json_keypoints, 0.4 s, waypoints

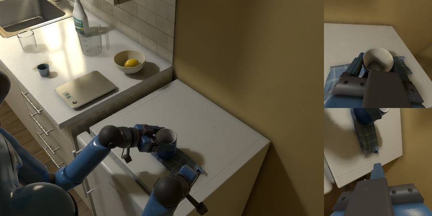R 523 -206 102, 71 23 -67, 68 1 73, 0. L 580 -19 85, 85 -29 -43, -32 -95 0, 78. Camera 64 -546 922, 50 54 -68, 74 -67 2
{"right": {"points": [437.7, -232.9, 182.1, 515.9, -206.0, 94.5, 529.6, -205.8, 109.1]}, "left": {"points": [477.9, 16.5, 136.9, 564.4, -64.9, 85.0, 596.2, 27.8, 85.1]}}

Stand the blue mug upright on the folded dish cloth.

{"right": {"points": [437.5, -232.8, 182.2, 515.5, -205.9, 94.5, 529.5, -205.7, 109.3]}, "left": {"points": [453.7, 24.8, 155.8, 537.7, -64.1, 104.1, 574.7, 43.7, 104.3]}}
